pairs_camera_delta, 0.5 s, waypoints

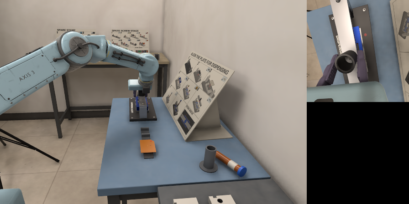R -40 -36 1009, -8 60 80, 99 -2 11, 42. Camera 436, 2 -92 -39

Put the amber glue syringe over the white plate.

position x=+6 y=-42 z=-23 rotation rx=-0.3 ry=-2.0 rz=-1.2
